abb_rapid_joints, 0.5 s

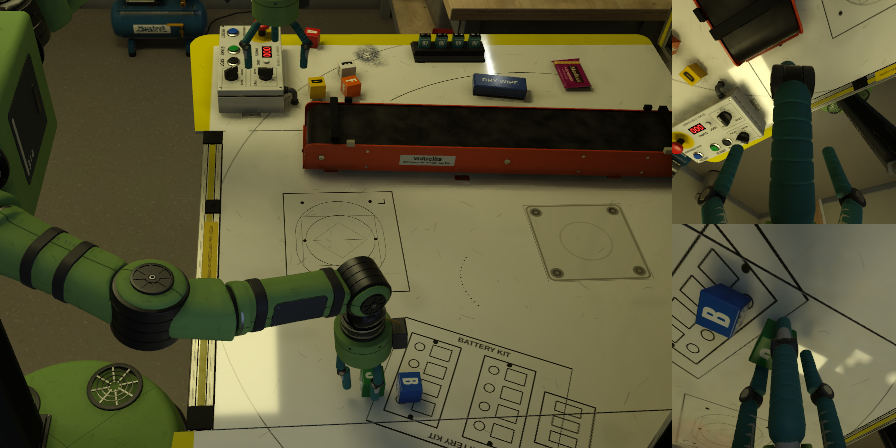R joints 84 34 -96 53 -90 74 -130, 621 -297 33, 9 0 -100, -50 -86 -4, 41. L joints 100 52 -83 90 -84 104 -141, 501 285 226, 0 0 -100, 0 -100 0, 102. Torso joints 789. Camera 473 -975 1084, 9 69 -72, 100 -8 5
T_ROB_R: MoveAbsJ [83.7,34.3,-96.5,53.4,-90.0,74.1,-130.1], vmax, fine, tool0;
T_ROB_R: g_MoveTo 40.5;
T_ROB_L: MoveAbsJ [99.5,52.2,-83.4,90.5,-83.9,104.0,-140.6], vmax, fine, tool0;
T_ROB_L: g_MoveTo 102.0;
Set_torso [788.6];

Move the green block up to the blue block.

T_ROB_R: MoveAbsJ [83.5,33.7,-96.3,51.7,-89.8,74.0,-131.3], vmax, fine, tool0;
T_ROB_R: g_MoveTo 30.6;
T_ROB_L: MoveAbsJ [99.5,52.2,-83.4,90.4,-83.9,104.0,-140.7], vmax, fine, tool0;
